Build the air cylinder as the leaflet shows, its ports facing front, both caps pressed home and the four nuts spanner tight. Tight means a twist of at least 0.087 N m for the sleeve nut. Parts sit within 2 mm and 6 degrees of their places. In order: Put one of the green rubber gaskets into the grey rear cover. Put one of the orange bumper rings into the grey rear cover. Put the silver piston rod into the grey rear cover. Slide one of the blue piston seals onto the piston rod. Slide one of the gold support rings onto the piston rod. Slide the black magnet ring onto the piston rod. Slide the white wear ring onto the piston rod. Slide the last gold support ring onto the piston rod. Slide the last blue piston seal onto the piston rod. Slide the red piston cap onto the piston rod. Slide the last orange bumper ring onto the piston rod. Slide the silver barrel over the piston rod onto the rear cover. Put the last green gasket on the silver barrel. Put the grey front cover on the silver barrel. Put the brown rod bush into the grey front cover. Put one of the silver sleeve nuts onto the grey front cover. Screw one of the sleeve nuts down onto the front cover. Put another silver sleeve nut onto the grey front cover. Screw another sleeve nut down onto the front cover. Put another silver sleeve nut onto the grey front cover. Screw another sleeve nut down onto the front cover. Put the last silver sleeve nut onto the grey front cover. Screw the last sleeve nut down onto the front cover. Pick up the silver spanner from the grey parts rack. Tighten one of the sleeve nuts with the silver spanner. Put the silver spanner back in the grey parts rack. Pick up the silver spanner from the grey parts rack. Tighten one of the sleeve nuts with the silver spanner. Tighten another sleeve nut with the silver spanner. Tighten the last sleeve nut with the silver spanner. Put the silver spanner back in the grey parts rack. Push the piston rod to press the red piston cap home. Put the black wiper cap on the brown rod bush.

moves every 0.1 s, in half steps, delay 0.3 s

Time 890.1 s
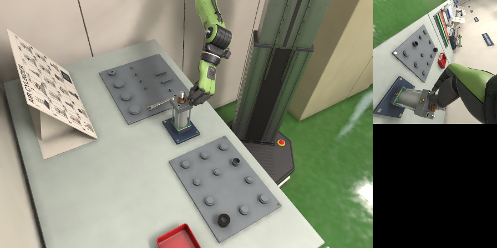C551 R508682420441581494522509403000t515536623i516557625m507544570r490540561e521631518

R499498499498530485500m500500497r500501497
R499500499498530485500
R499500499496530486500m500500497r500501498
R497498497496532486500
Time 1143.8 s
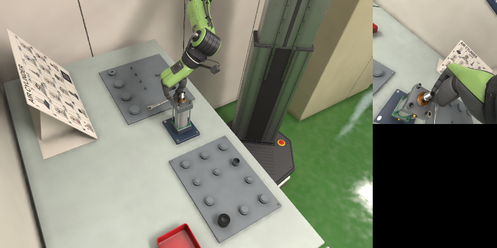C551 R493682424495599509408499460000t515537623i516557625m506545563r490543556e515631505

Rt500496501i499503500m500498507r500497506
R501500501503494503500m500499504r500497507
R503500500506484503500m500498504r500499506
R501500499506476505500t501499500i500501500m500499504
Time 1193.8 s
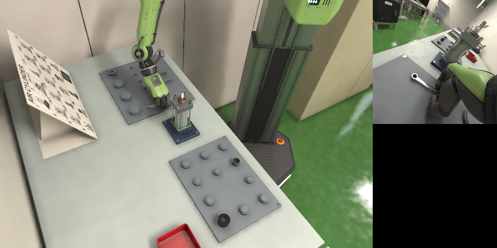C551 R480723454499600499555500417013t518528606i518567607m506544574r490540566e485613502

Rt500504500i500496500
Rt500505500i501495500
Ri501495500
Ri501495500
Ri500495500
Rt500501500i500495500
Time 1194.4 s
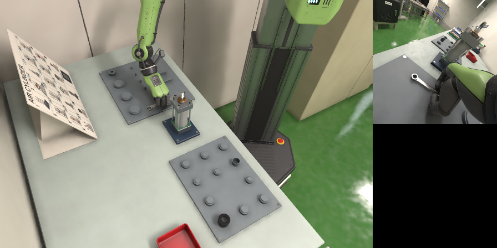C551 R480723454499600499555500417007t518532606i518563608m506544574r490540566e485613502

Rt500503500i500495500
Rt500503500i501495500
Rt499500500i500499500
Rt500501499i500498498m500500499r500500499
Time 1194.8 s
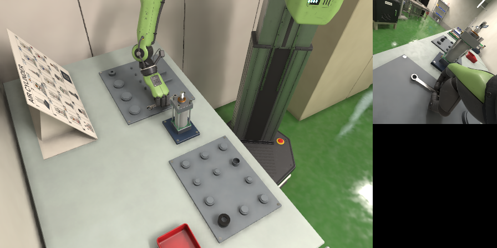C551 R480723454499600499555500417003t518533606i518558608m506544574r490540566e485613502

Rt500503498i500497497m500500497r500500497
hold
Rt501504499i501495498m500500497r500500497
Rm500500497r500500497
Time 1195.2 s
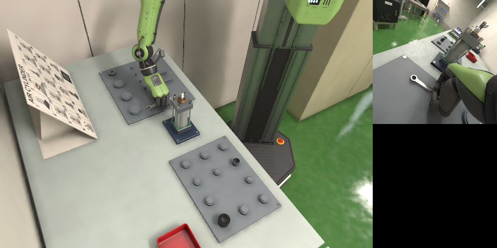C551 R480723454499600499555500417001t517534606i519556608m506544573r490540565e485613502

Rm500500497
Rm500500497r500500497
R500490500e500490500
R500476500m500500497r500501498e500476500
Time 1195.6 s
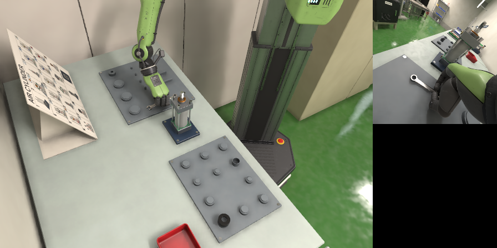C551 R480723454499600499555500417000t518534606i519555608m506544569r490540561e485613502

R500462500e500462500
R503462500e500462500
R503474500t500505497i500498499r500501499e500476500
hold
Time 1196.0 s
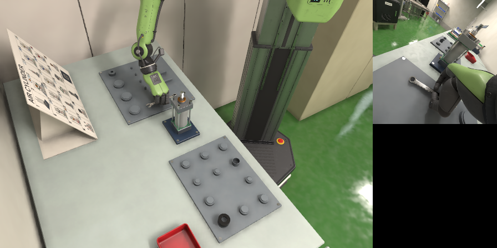C551 R479719454499600499555500417000t518534607i519554607m507544565r490541558e485608502

hold
hold
hold
hold
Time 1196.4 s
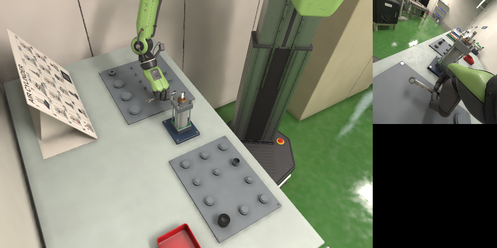C551 R480716454499600499555500417000t518534607i519554607m507544565r490542557e485605502

R500494500
R500484500e500484500
R500468500e500468500
R501452501e500456497
R501442501e500450494
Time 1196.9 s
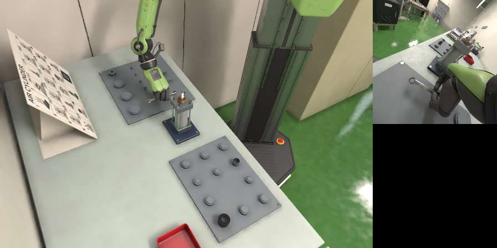C551 R480715454499600499555500417000t518534607i519554607m507544565r490542557e485604502

R501442501e500450494
R501446501e500452497
R503446503e500454497
R503448503e500454500
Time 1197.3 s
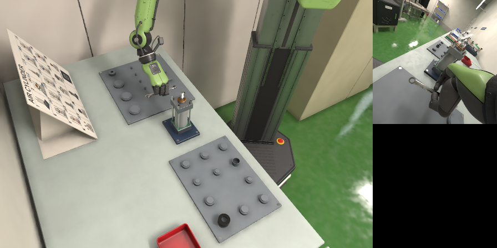C551 R480705454500600499556499417000t518534607i519554607m507544565r490542557e485594501

R503452503e500456503
R503464503e502462507
hold
hold
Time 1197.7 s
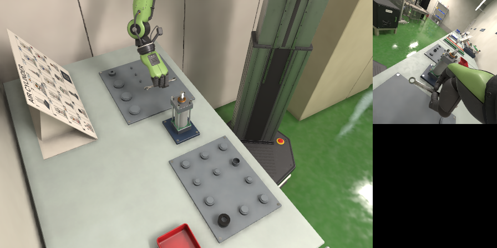C551 R479695454500600499556499417000t518534607i519554607m507544565r490542557e485584501

hold
hold
hold
R500502500501504501500
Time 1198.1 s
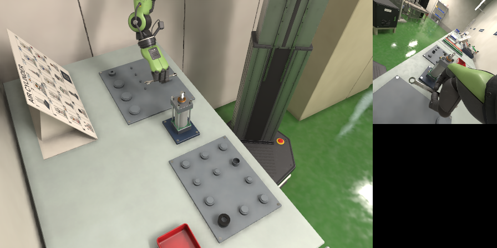C551 R480692454499600499555500417000t518534607i519554607m507544565r490542557e485582502

R500506503503510500500
R499510507504516501500
R496514510506522500500
R495516512506526500500
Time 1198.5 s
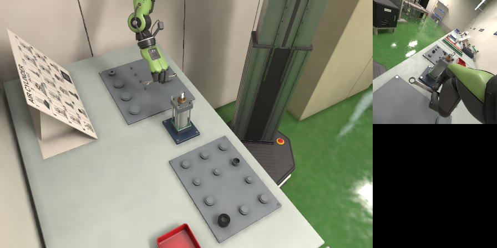C551 R480693454498600500554501416000t518534607i519554607m507544565r490542557e485582502

R496516513507526501500
R496516513507526501500
R496516513507528501500
R498516511506528500500
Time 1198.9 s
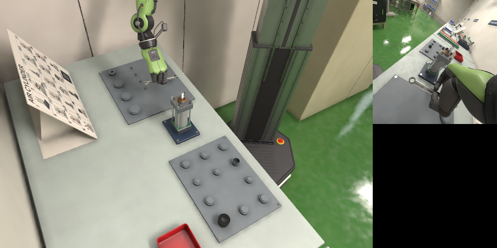C551 R479696456499600504539504408000t518534607i519554607m507544565r490542557e486584505

R496514513504528501500
R496514513504528501500
R496514513506528500500
R496514513506528500500
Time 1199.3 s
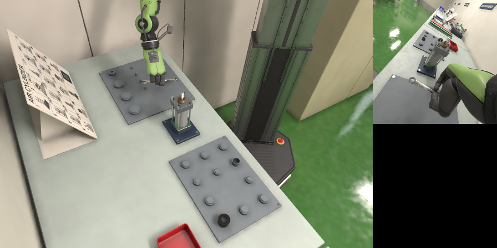C551 R478699459500600509520508402000t518534607i519554607m507544565r490542557e487586509

R495514514504528501500
R498514514504528501500
R499512516504528501500
R501512517504528501500
